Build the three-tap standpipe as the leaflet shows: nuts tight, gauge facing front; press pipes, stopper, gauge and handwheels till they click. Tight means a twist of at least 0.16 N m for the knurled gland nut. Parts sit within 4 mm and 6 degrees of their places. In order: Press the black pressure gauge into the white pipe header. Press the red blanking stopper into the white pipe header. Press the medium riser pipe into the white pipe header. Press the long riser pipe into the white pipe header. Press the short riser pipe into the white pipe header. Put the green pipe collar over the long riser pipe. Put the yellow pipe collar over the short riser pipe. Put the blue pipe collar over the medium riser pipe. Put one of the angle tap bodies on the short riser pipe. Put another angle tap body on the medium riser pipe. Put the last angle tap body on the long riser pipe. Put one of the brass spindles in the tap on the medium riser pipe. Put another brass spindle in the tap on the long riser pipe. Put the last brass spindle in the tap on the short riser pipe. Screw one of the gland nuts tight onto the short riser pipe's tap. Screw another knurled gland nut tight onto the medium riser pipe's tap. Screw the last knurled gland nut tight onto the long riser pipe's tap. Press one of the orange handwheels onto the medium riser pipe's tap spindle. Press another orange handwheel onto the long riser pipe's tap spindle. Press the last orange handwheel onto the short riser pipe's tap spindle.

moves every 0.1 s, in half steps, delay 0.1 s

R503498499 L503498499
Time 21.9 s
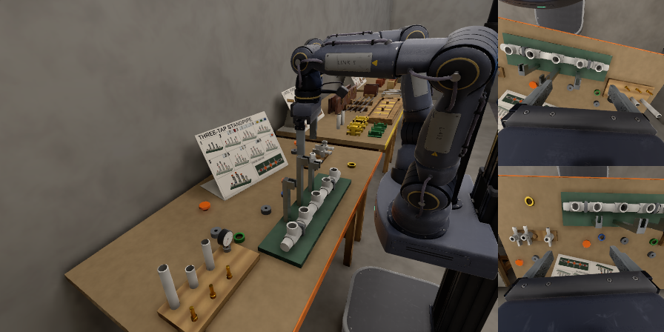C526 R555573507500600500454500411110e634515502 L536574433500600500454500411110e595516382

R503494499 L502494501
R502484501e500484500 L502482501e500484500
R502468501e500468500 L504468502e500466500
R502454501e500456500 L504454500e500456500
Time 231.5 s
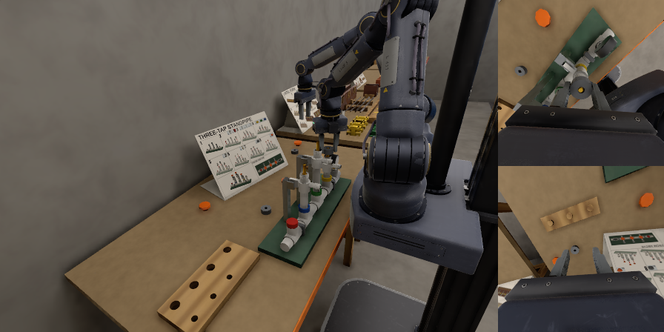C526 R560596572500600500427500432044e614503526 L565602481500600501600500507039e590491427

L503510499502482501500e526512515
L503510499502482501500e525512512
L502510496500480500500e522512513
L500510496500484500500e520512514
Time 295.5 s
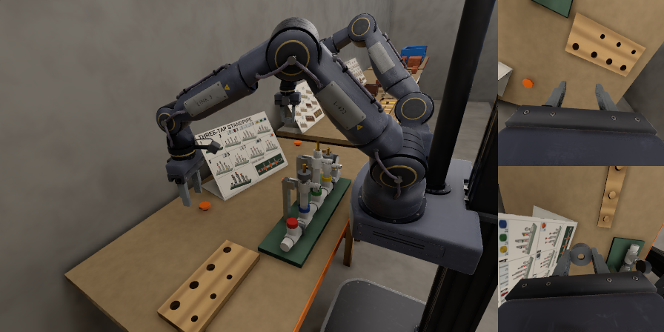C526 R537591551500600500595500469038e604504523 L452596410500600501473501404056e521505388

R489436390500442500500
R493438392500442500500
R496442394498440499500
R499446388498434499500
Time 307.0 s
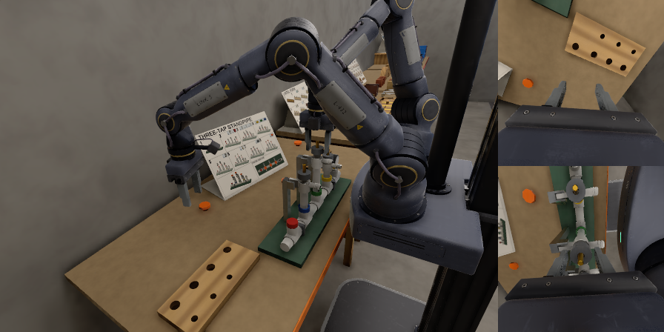C526 R550590458499600500588500452051e608487486 L452596410500600501473501404056e521505388

R504498500500390500500
R504498500500388500500
R504500500502390501500e494508522
R504500500499390502500
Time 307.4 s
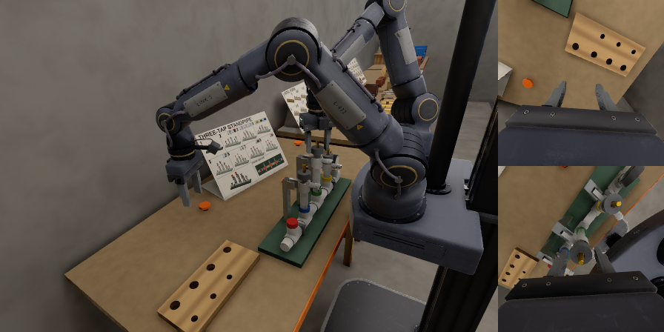C526 R550590458500600500596500528051e606489492 L452596410500600501473501404056e521505388

R504500500499390502500
R504498502500390500500
R502498501502388501500
R502498501500396500500
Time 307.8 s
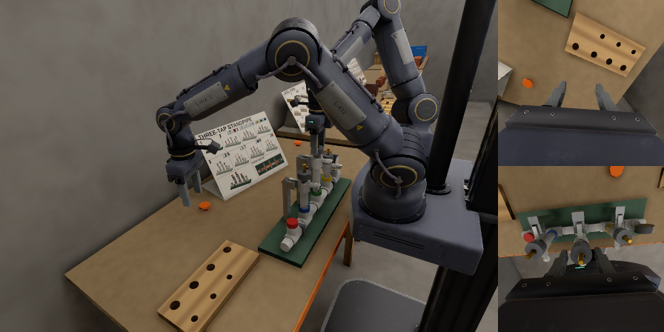C526 R550590458500600500548501588051e605491497 L452596410500600501473501404056e521505388

R502500501500434500500
R502500501500474500500
hold
R504498500499500502477
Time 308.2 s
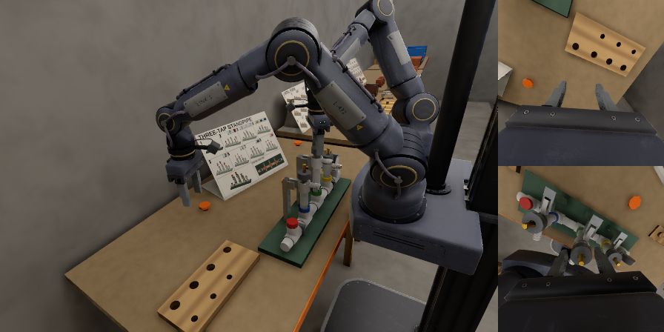C526 R549590458500600500500500600051e603493501 L452596410500600501473501404056e521505388

hold
hold
hold
hold
hold
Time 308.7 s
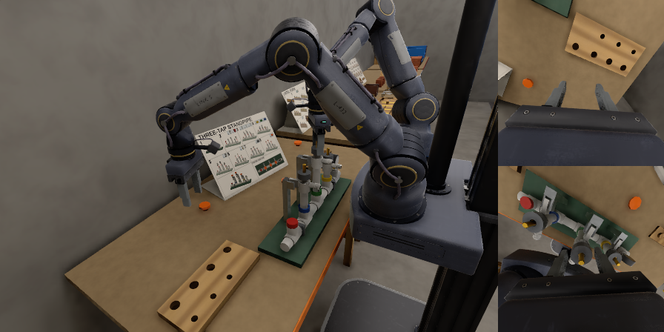C526 R550590458499600500500500600051e604493501 L452596410500600501473501404056e521505388

hold
hold
hold
hold
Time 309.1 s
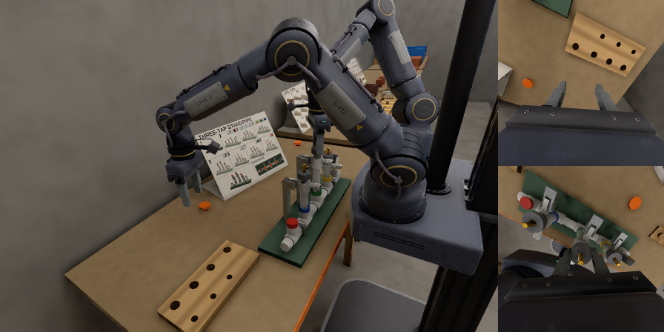C526 R550590458499600500500500600038e604493501 L452596410500600501473501404056e521505388

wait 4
R504500502
hold
hold
hold
R504500502501544498500
R504500502501588498500e507488472
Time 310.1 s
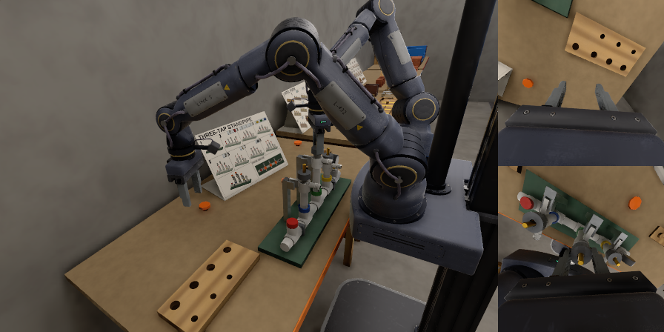C526 R550590458499600499502501600038e604493501 L452596410500600501473501404056e521505388

R504500502500610500500
R504502500500612500500
R504500502500614500500
R504500502501612498500
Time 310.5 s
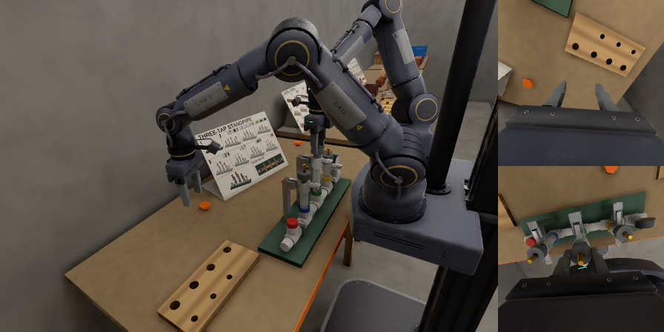C526 R550590458499600499571501570038e606490496 L452596410500600501473501404056e521505388

R504500502500612500500
R504500500500610500500
R504500500498612499500
R504500502498612499500
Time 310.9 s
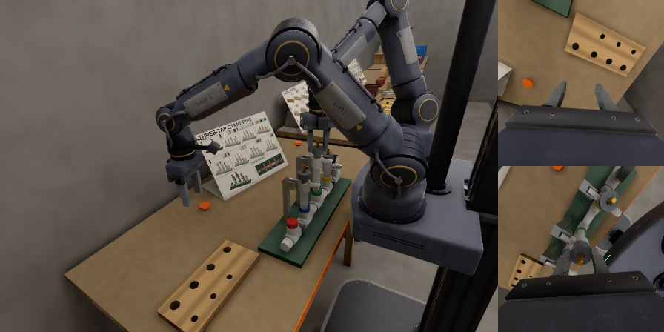C526 R550590458499600500600501498038e608488491 L452596410500600501473501404056e521505388

R504500502498610499500e505492467
R504500500501610498500
R503500499501610498500
R504500500500612500500
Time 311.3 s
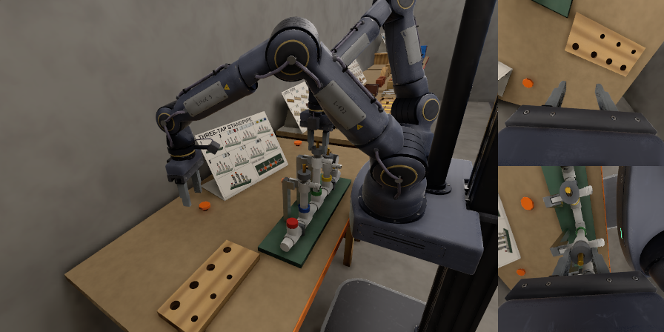C526 R550590458499600500569501427038e609487484 L452596410500600501473501404056e521505388

R504500500497612501500
R504500502498610499500
R504500502498610499500
R503500499500612500500
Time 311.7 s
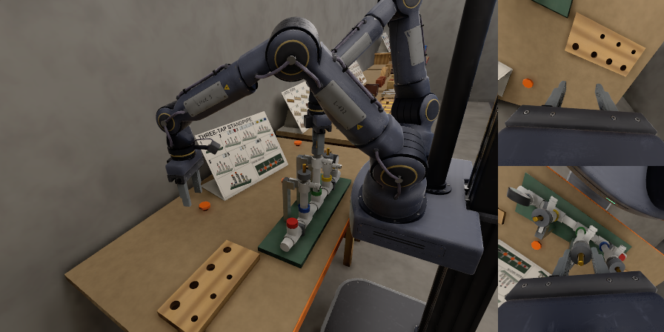C526 R550590458500600500496500400038e611486479 L452596410500600501473501404056e521505388

R503502499500610500500
R502502501500610500500e506500461
R502500501498612499500
R502500501500612500500
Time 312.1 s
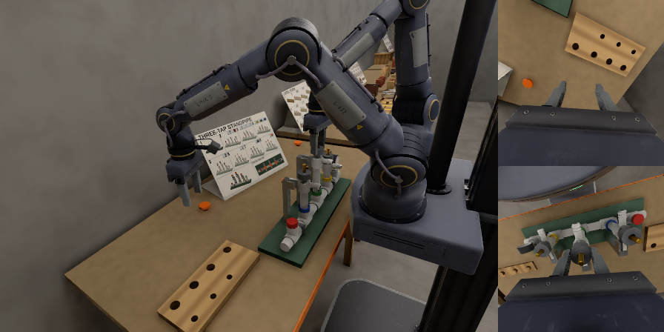C526 R550590458500600500426500432038e612485472 L452596410500600501473501404056e521505388

R504502502500612500500
R504500500499612502500
R504500502499610502500e508506453
R504502502500610500500
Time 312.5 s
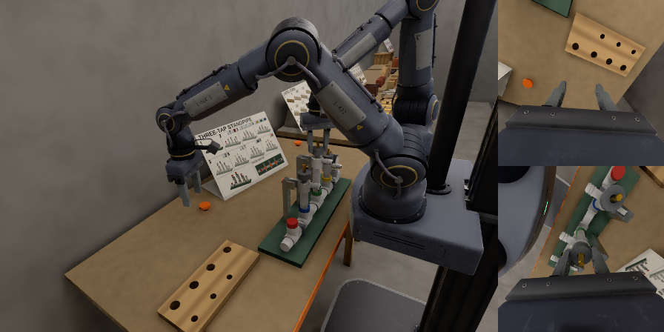C526 R550590458500600499400500505038e614486464 L452596410500600501473501404056e521505388

R502500501500612500500
R502500501500612500500
R502500501500612500500
R504500502500610500500
